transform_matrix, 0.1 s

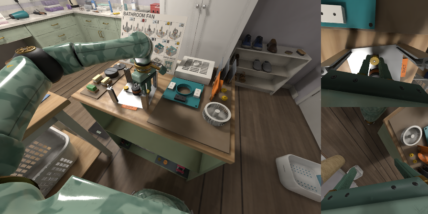R 418 -359 1114, 0 0 -100, 50 87 0, 110. L 559 183 896, 0 -1 -100, -94 33 0, 24. Base. Head 14 51. Camera 186 18 1261, 61 16 -78, 25 -97 0
right matrix: -0.867 0.499 0.001 0.418 0.499 0.867 -0.002 -0.359 -0.002 -0.001 -1.000 1.114; gripper: 0.110
left matrix: -0.334 -0.943 -0.003 0.559 -0.943 0.334 -0.005 0.183 0.006 0.001 -1.000 0.896; gripper: 0.024
base: 0.000 0.000 0.000
head: 0.249 0.887

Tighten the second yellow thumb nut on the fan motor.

right matrix: -0.867 0.499 0.001 0.418 0.499 0.867 -0.002 -0.359 -0.002 -0.002 -1.000 1.114
left matrix: -0.695 -0.719 0.003 0.559 -0.719 0.695 -0.003 0.184 0.000 -0.004 -1.000 0.895; gripper: 0.022
